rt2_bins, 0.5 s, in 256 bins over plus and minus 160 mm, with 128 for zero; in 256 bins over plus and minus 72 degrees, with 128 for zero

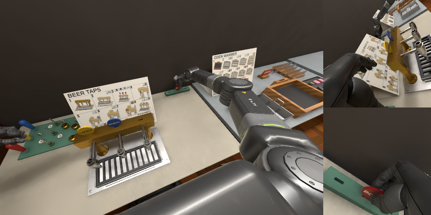R 682 -397 62, 6 0 -100, 100 0 6, 0, tips 14 37 124, 23 52 126, 5 52 125, -10 43 56, -22 42 51. L 346 398 273, 12 -32 -94, -32 88 -34, 96, tips 15 12 123, 21 -106 124, 4 -106 125, -13 -107 122, -28 -104 102. Base. Head -20 49. Camera 76 -26 625, 60 -23 -77, -34 -94 1

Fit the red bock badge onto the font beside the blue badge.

0 127 128 133 128 128 128 255 128 128 128 128 128 128 128 128 128 128 128 128 128 128 128 128 128 128 128 128 128 0 128 128 128 128 128 128 128 128 128 128 128 128 128 128 128 128 128 128 128 128
